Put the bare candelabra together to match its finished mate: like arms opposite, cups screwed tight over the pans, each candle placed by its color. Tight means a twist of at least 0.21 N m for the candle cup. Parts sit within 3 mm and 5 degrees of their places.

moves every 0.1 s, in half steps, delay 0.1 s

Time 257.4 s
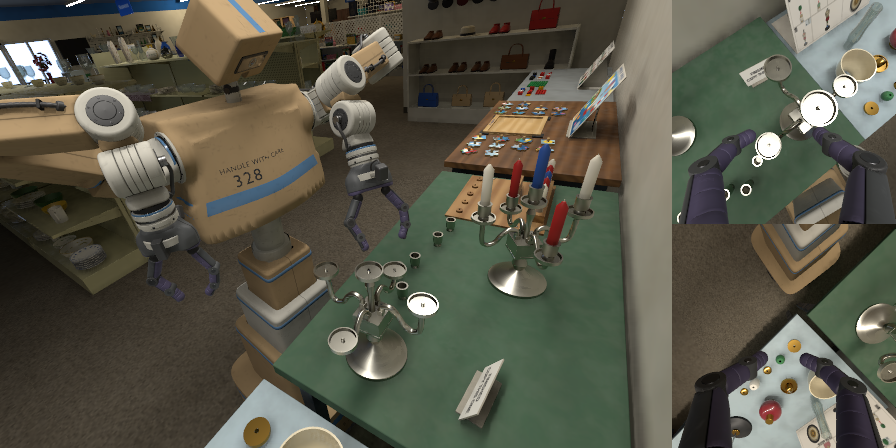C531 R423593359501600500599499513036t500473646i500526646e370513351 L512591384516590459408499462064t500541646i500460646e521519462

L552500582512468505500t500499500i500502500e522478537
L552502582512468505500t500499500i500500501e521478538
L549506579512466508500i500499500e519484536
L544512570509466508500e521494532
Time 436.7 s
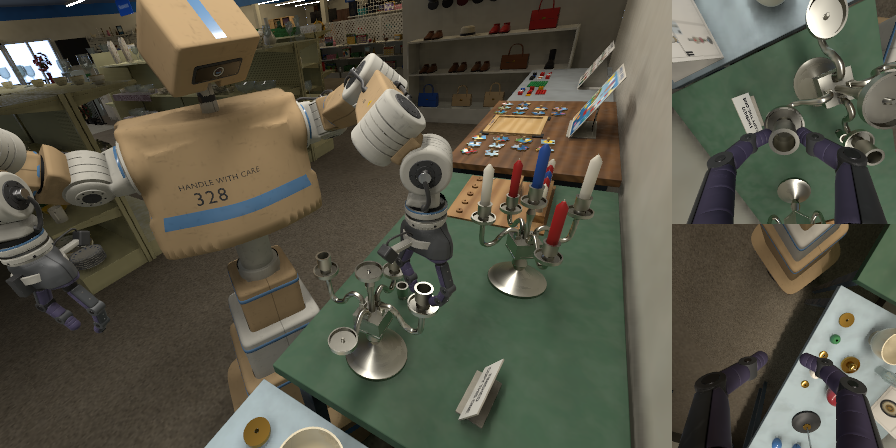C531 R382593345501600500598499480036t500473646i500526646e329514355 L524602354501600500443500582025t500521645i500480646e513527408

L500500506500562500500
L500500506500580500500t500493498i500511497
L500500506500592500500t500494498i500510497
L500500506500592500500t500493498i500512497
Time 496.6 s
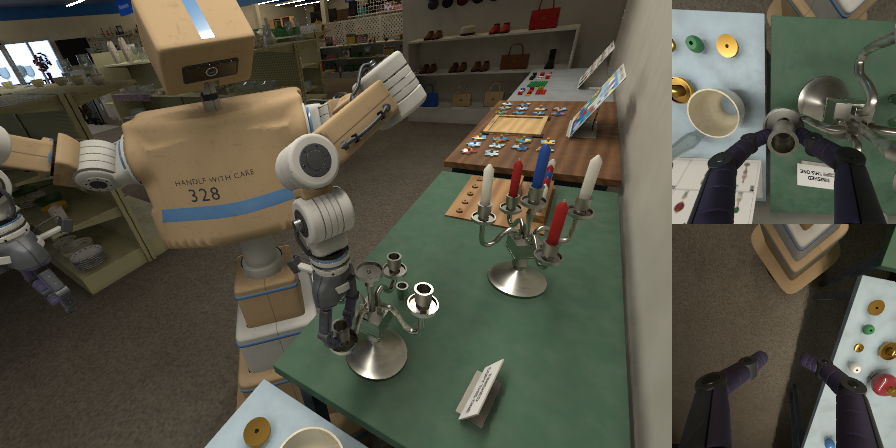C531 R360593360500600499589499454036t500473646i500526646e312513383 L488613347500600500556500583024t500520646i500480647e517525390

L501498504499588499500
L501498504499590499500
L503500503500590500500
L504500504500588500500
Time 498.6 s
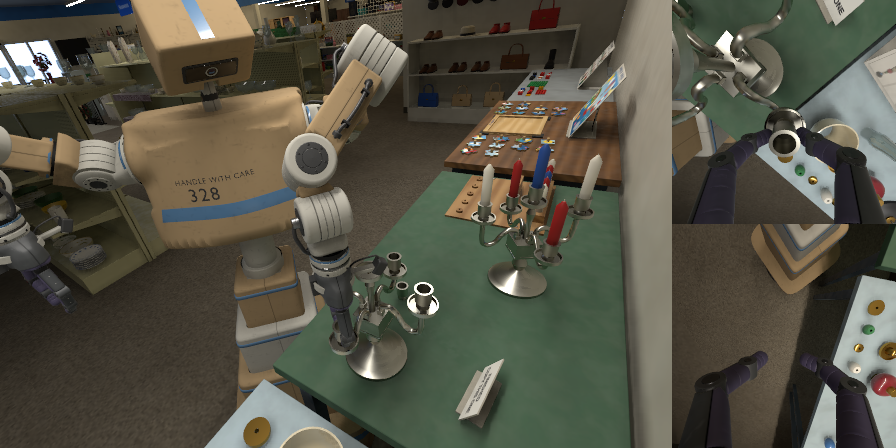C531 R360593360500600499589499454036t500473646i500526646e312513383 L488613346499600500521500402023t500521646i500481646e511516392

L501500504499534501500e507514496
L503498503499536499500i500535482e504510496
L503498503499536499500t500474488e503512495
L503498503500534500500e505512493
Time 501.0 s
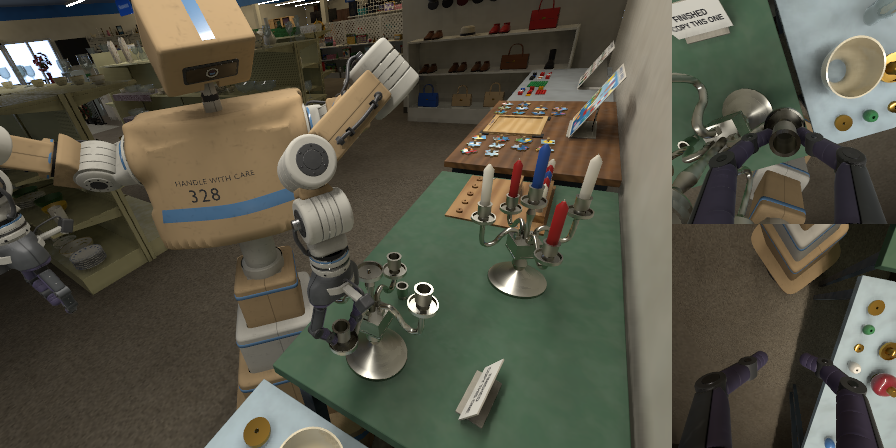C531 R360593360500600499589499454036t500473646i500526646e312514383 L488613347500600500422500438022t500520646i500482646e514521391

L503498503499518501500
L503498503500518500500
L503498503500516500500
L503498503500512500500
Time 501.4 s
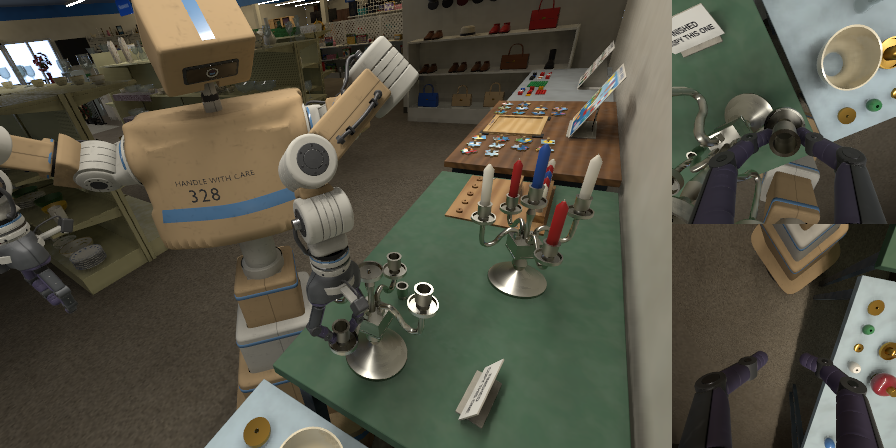C531 R360593360500600499589499454036t500473646i500526646e312514384 L488613347500600500415500448022t500520646i500482646e514520391

L503498503500510500500
L501498501500508500500
L501498501500506500500
L503498503499506501500
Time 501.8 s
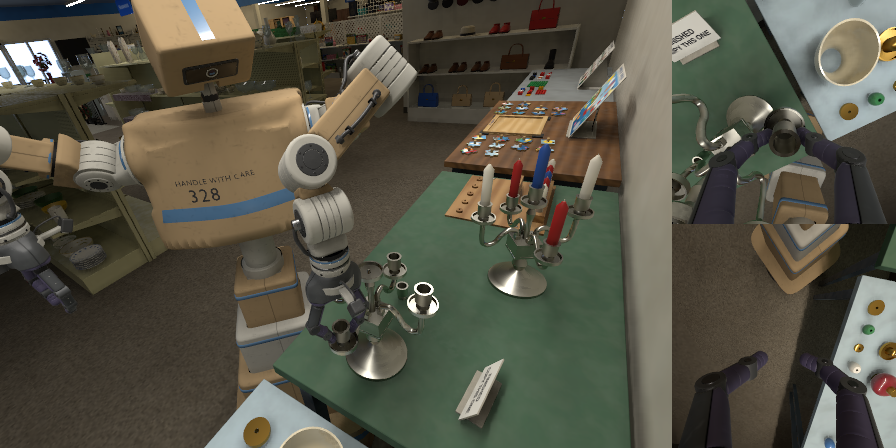C531 R360593360500600499589499454036t500473646i500526646e312514383 L488613347500600501412500453022t500520646i500481646e514520391

L503498503499508501500
L503498503500508500500
L501498501500506500500e499508496
L501498501500506500500e502510496
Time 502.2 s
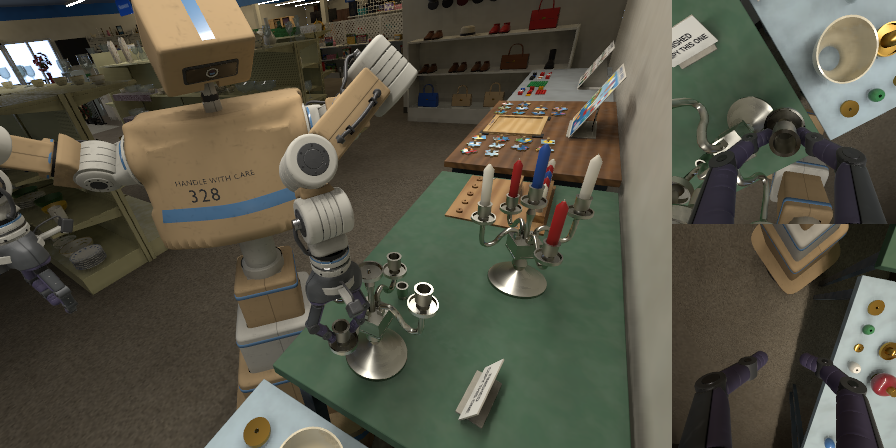C531 R360593360500600499589499454036t500473646i500526646e312514383 L488613347500600501410500457022t500520646i500482646e514520392

L503498503500508500500e500506497
L503498503499508499500e497504497
hold
L503498503500506500500
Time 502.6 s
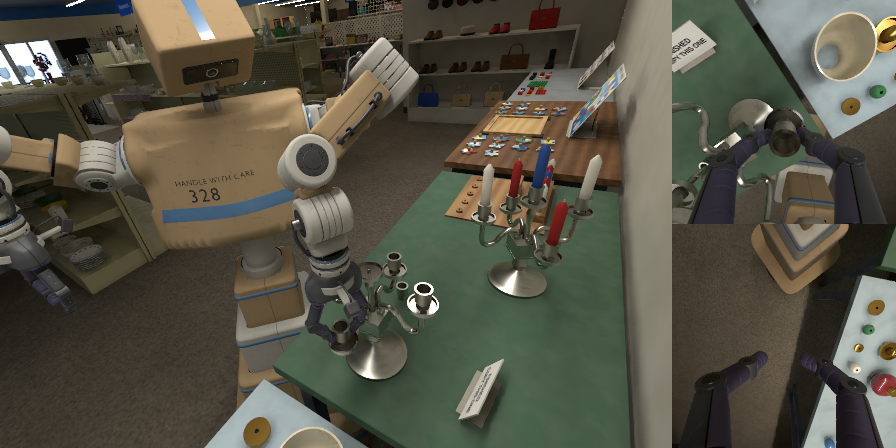C531 R360593360500600499589499454036t500473646i500526646e312514383 L487613347500600500408500461022t500520646i500482646e514521391

L503498503500508500500
L503498503500508500500
L503498503499508501500
hold
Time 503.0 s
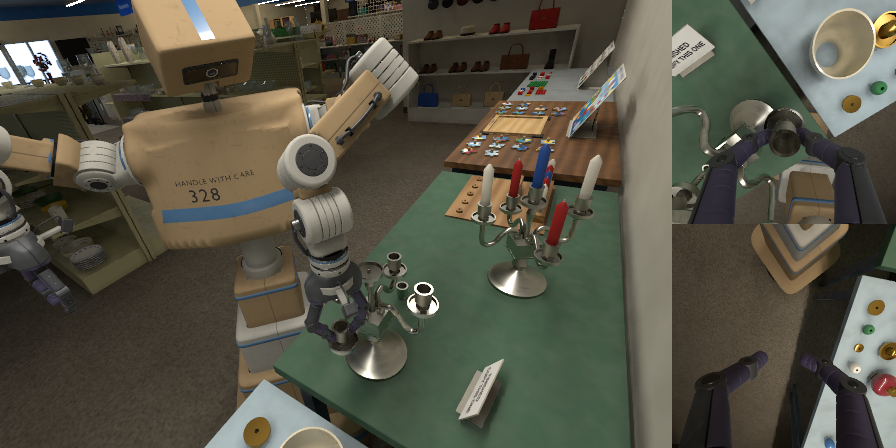C531 R360593360500600499589499454036t500473646i500526646e312514383 L487613347500600500407500464022t500521646i500482646e514521391

L503498503500508500500
L503498503500508500500
L503498503500508500500
L503498503500506500500
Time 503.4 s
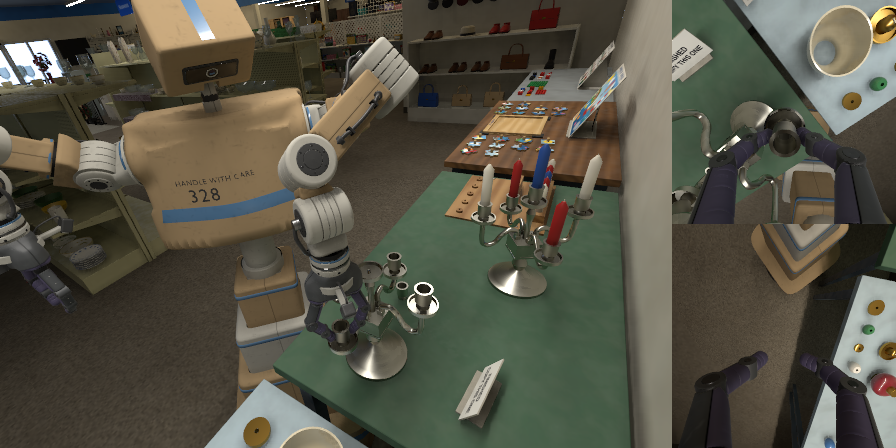C531 R360593360500600499589499454036t500473646i500526646e312514383 L487613347500600500405500468022t500521646i500482646e515521391

L503498503500508500500
hold
L503498503500508500500
L503498503500508500500
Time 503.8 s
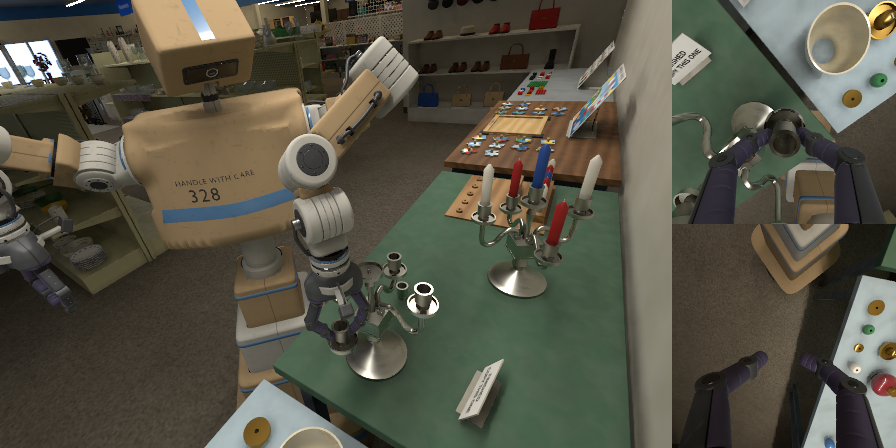C531 R360593360500600499589499454036t500473646i500526646e312514383 L487613347500600500404500471022t500521646i500481646e514520391

L503498503500508500500
L503498503500508500500
L504498502499508499500
L504498502499506499500
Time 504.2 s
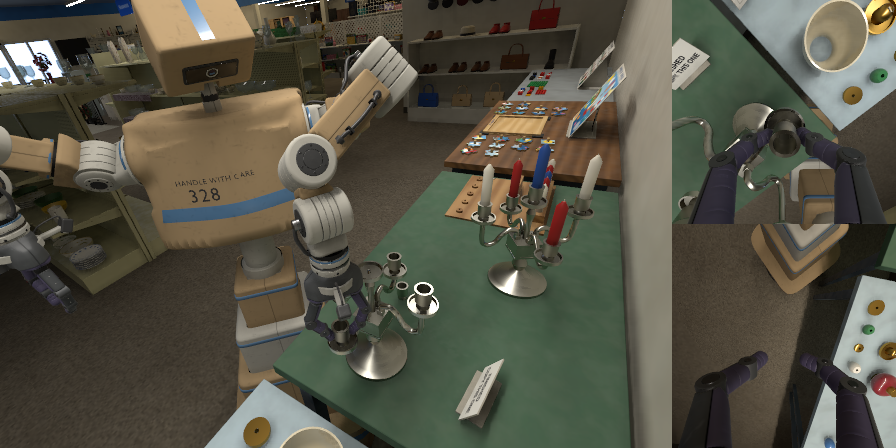C531 R360593360500600499589499454036t500473646i500526646e312514383 L487613347500600501403500476022t500521646i500481646e514520391

L503498503500506500500
L503498503500508500500t500473487i500534483
L503498503499508501500
L503498503499508501500
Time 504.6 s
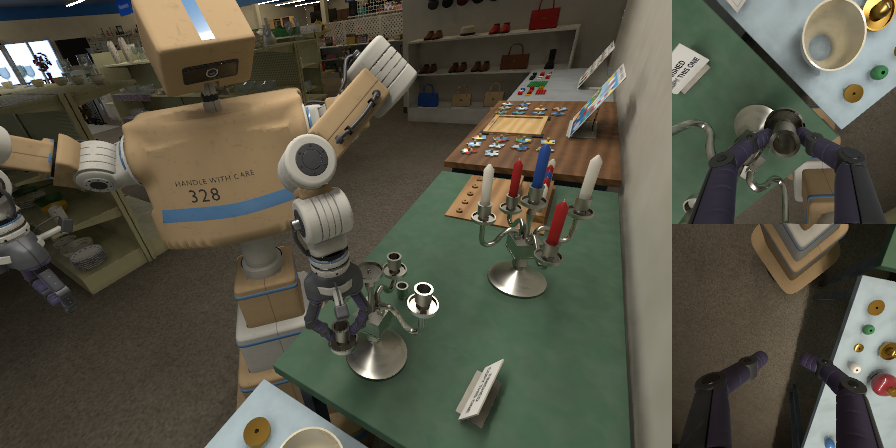C531 R360593360500600499589499454036t500473646i500526646e312514383 L487613346500600500402500479023t500521646i500481646e514520391

L503498503500500500500
hold
hold
hold
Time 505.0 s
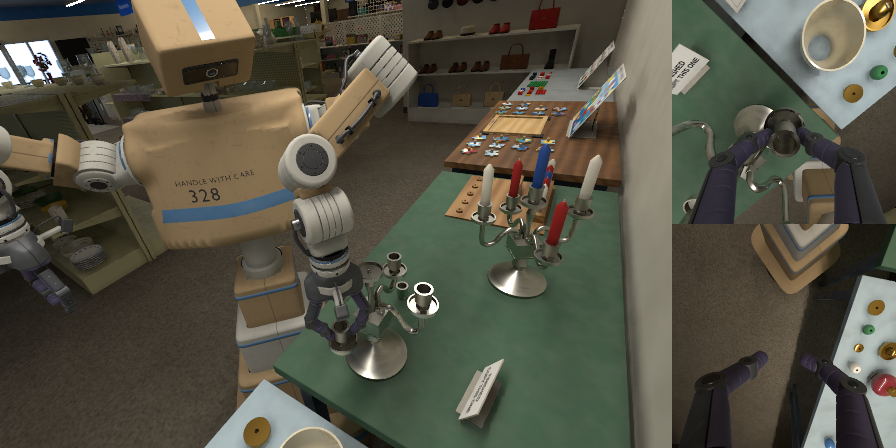C531 R360593360500600499589499454036t500473646i500526646e312514383 L488613346500600500402500479023t500520646i500481646e514520391

hold
Lt500477490i500530487
Lt500490497i500513496
Lt500501500i500499500
Lt500503500i500498500
Lt500503500i500496500
hold
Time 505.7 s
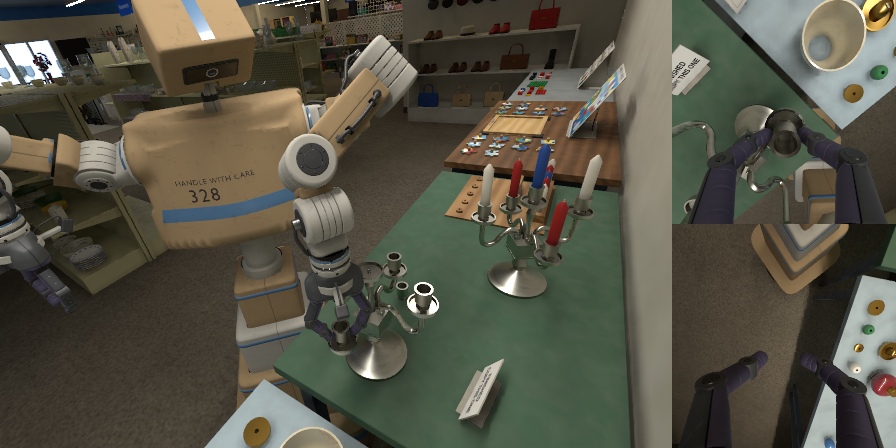C531 R360593360500600499589499454036t500473646i500526646e312514383 L488613346500600500402500479028t500524646i500479646e514520391

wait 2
Lt500503500i500497500
Lt500505500i500495500
Lt500504500i500495500
hold
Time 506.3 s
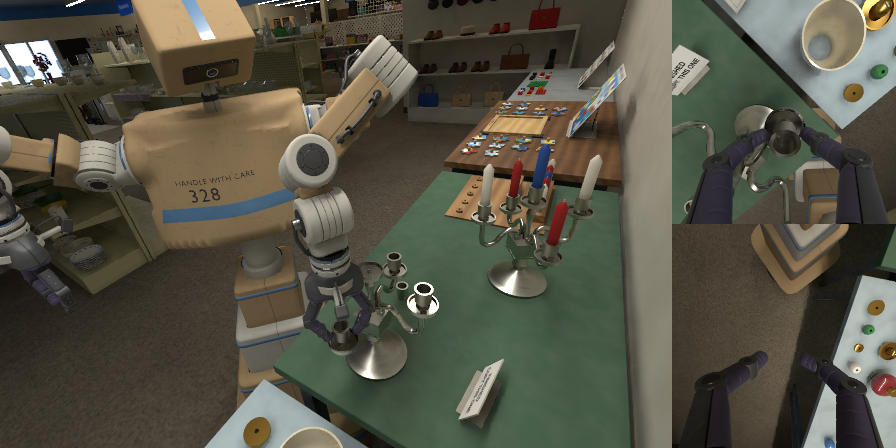C531 R360593360500600499589499454036t500473646i500526646e312514384 L488613346500600500402500480037t500528646i500474647e514520391

hold
Li500499500
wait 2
L500494503
L500490503t500502500i500498500
L503482503
L503472503t500504500i500496500
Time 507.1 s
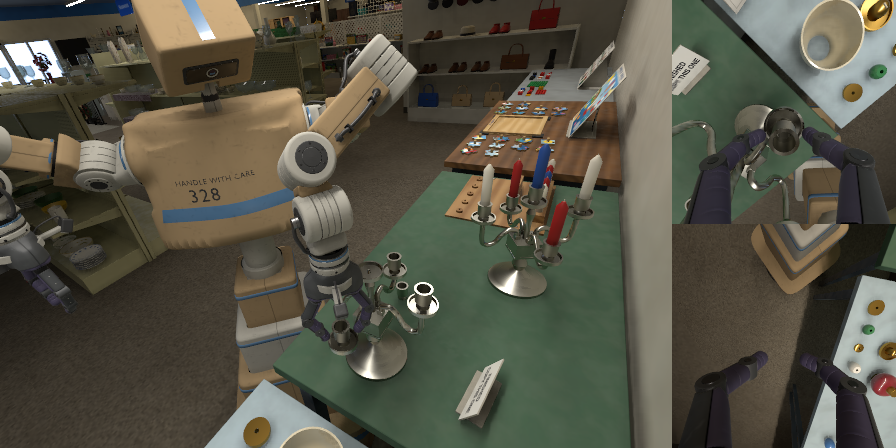C531 R360593360500600499589499454036t500473646i500526646e312514384 L487612346500600500402500480043t500530646i500471647e514520392

L503462503500496500500i500497500
L503456506500492500500
L503454506500484500500
L502458509500476500500
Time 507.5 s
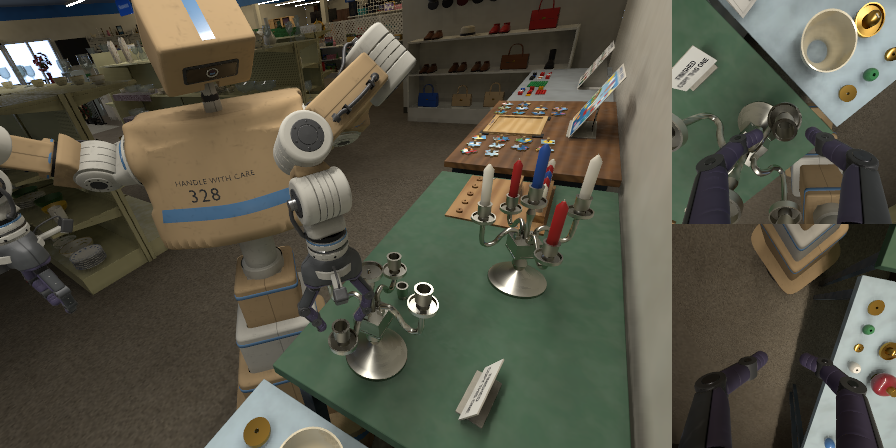C531 R360593360500600499589499454036t500473646i500526646e312514384 L488605347500600500403500476049t500533646i500468647e514516394

L504462510500470500500
L505466512500468500500
L505464512500466500500
L505464512500466500500
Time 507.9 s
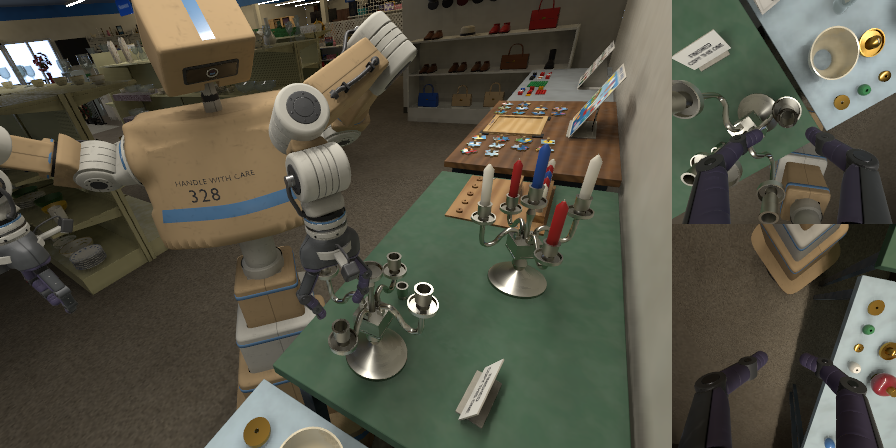C531 R360593360500600499589499454036t500473646i500526646e312514384 L488597348500600500410500456049t500533646i500468647e515512396

L505464512500466500500
L505466512500468500500
L504470510503472500500
L502476509503478500500
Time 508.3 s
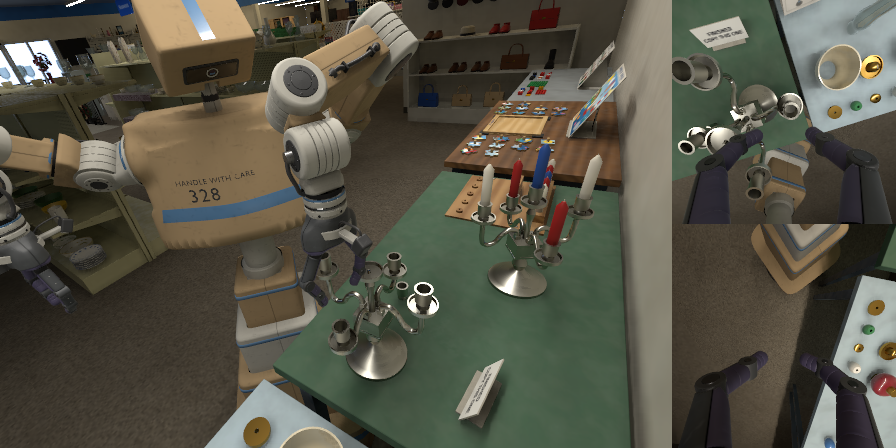C531 R360593360500600499589499454036t500473646i500526646e312514384 L489590350500600500423500436049t500533646i500468647e516509399

L503484506500484500500
L503490506500490500500
L503494506500496500500
hold
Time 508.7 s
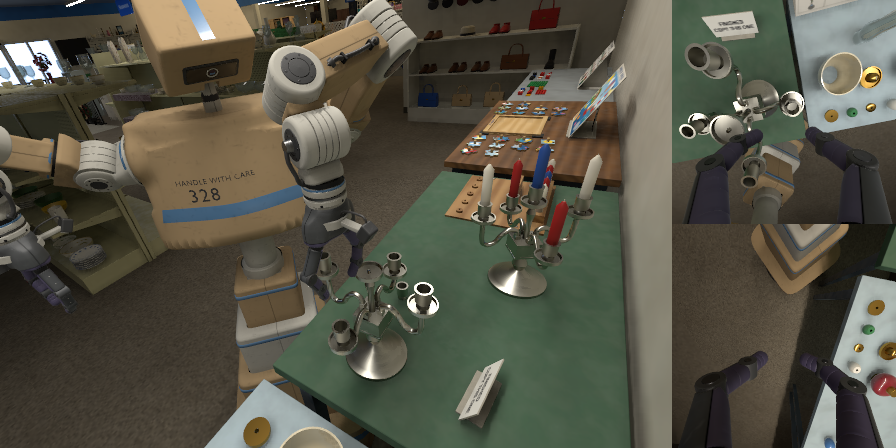C531 R360593360500600499589499454036t500473646i500526646e312514383 L489587351500600500430500428049t500533646i500468647e515508400

L501498501
hold
hold
B500500501
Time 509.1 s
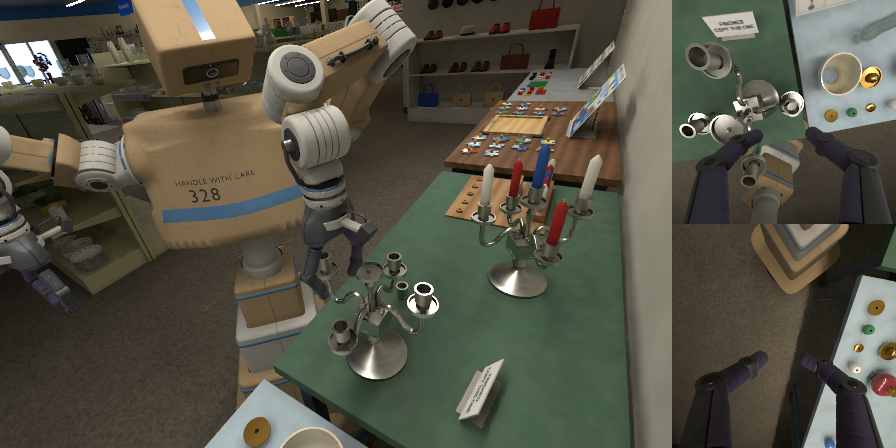C531 R360593360500600499589499454036t500473646i500526646e312514384 L489587350500600500430500428049t500533646i500468647e515508399

B500499510
B500497527
B500494545
B500493558
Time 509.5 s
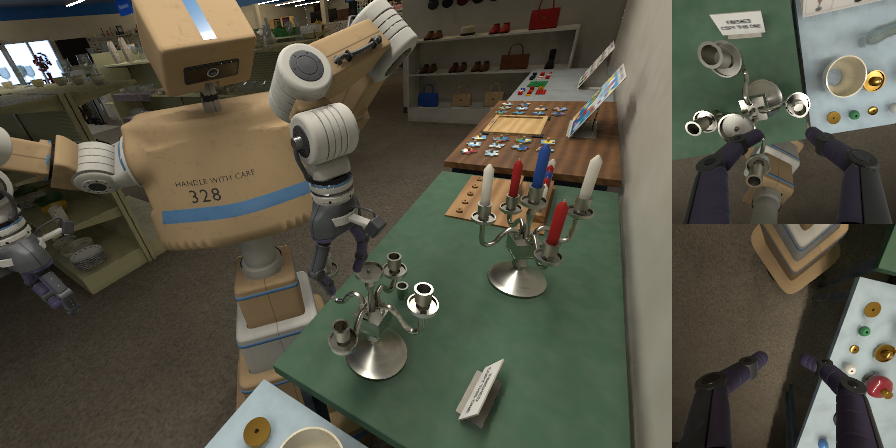C531 R363593356500600499591499459036t500473646i500526646e314514380 L493587354500600500434500425049t500533646i500468647e516508402

B500492562
B500492561
L501498504 B500493553
B500496537
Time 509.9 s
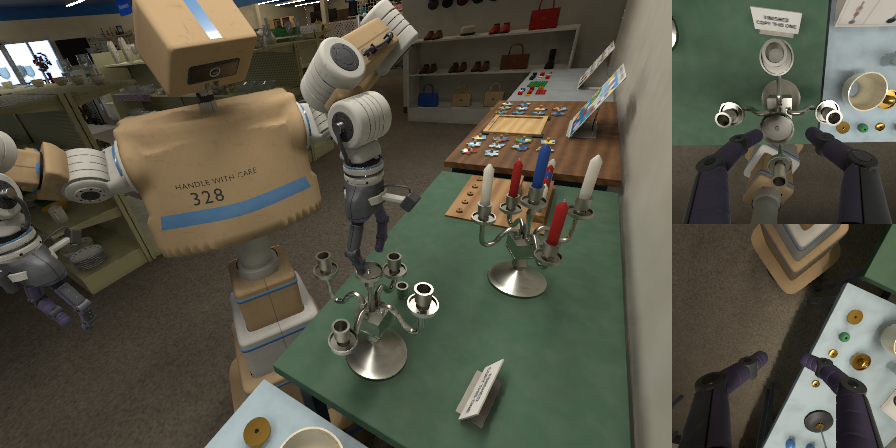C531 R376593346500600500597500475036t500473646i500526646e323514361 L505588366500600500448500415049t500533646i500468647e519508418

B500498518
hold
hold
hold
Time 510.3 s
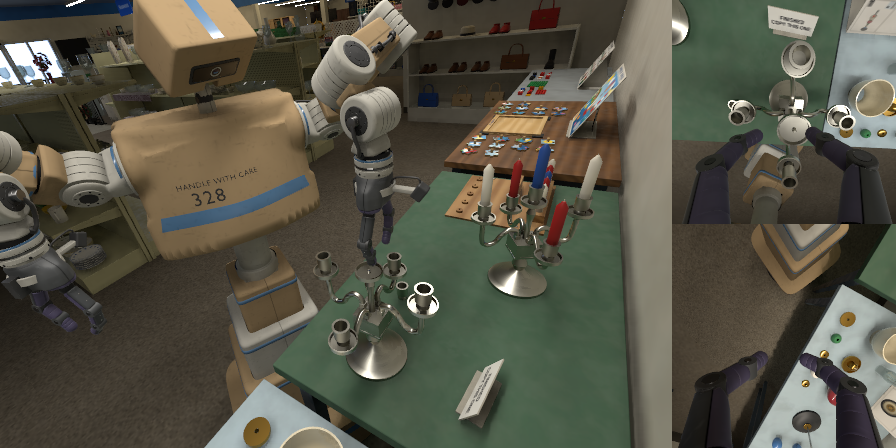C531 R381593344500600500598499480036t500473646i500526646e328514354 L508588370500600500452500412049t500533646i500468647e520508424

L502498509500496500500 B500500500
L505498514500492500500e505496509
L510500526500482500500e513490518
L512500535500476500500e521494524
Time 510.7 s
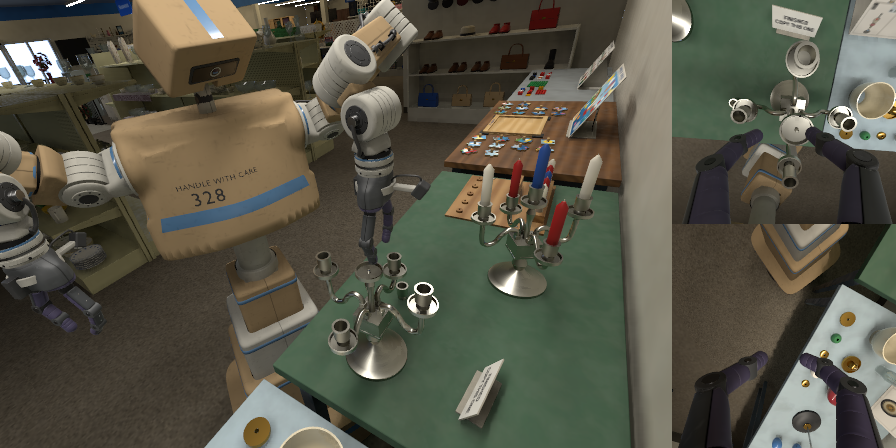C531 R381593344501600500598499480036t500473646i500526646e328514354 L508588371500600500456500410049t500533646i500468647e521508425

L515500543500470500500e531500529
L517502549500464500500
L520502552500462500500
L520502552500462500500e531500537
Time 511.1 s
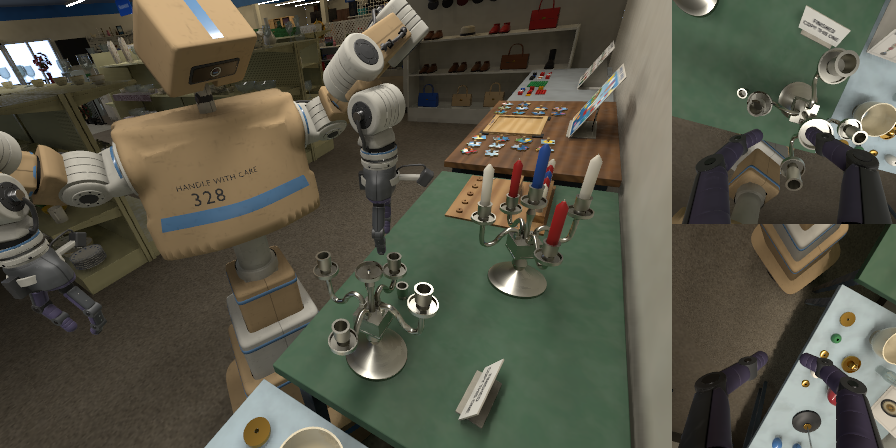C531 R381593344501600500598499480036t500473646i500526646e328514354 L512588380500600500478500402049t500533646i500468647e527507431

L518502551501462501500e525492540
L517500552501462501500e525496540
L517500552501462501500e526502538
L518504553500462500500
